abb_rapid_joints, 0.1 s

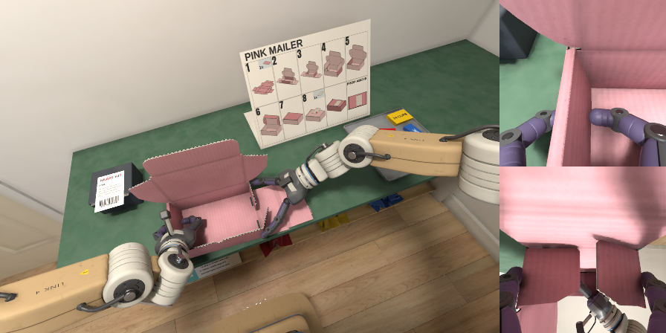R joints 58 34 -89 68 -33 30 -56, 426 -104 42, 3 83 -56, -100 3 -1, 126, tips 0 -77 145, 0 76 146. L joints 62 13 -109 88 -28 -72 -135, 471 109 16, 75 4 -66, 3 -100 -3, 16, tips 0 15 129, 0 -18 134. Torso joints 554. Base. Camera 179 -48 610, 55 -12 -83, -31 -95 -7
T_ROB_R: MoveAbsJ [58.2,33.6,-89.2,67.6,-32.8,30.0,-55.8], vmax, fine, tool0;
T_ROB_R: g_MoveTo 126.1;
T_ROB_R: Set_thumb [0.0,-76.9,144.8];
T_ROB_R: Set_index [0.0,75.6,145.5];
T_ROB_L: MoveAbsJ [61.5,13.1,-109.0,88.2,-28.0,-72.2,-135.3], vmax, fine, tool0;
T_ROB_L: g_MoveTo 16.4;
T_ROB_L: Set_thumb [0.0,15.0,129.2];
T_ROB_L: Set_index [0.0,-18.0,134.3];
Set_torso [553.6];
Set_base [0.0,0.0,0.0];

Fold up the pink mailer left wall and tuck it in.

T_ROB_R: MoveAbsJ [58.5,33.4,-89.5,66.9,-33.3,30.7,-55.8], vmax, fine, tool0;
T_ROB_R: g_MoveTo 118.6;
T_ROB_R: Set_thumb [0.0,-70.1,147.3];
T_ROB_R: Set_index [0.0,65.3,149.3];
T_ROB_L: MoveAbsJ [65.9,14.9,-115.0,92.4,-23.0,-69.7,-134.0], vmax, fine, tool0;
T_ROB_L: g_MoveTo 4.6;
T_ROB_L: Set_thumb [0.0,14.5,127.9];
T_ROB_L: Set_index [0.0,-13.9,132.1];
